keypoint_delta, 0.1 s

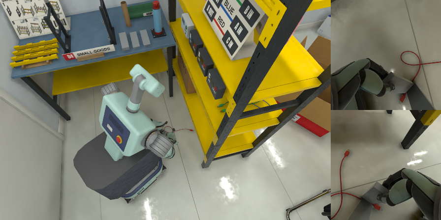R -2 1664 645, -25 83 50, 69 52 -50, 9, tips 13 27 104, 19 48 104, 4 50 104. L -101 1665 723, 46 85 -25, 64 -51 -57, 9, tips 13 -27 104, 17 -49 105, 4 -49 105. Base. Camera 1829, -4 86 50, 100 5 0

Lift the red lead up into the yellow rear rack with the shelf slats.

R499500498507504497494495506t504521492i499488495m499495498 L500500500495504505507495495t502480492i499511496m500506497 B500500500
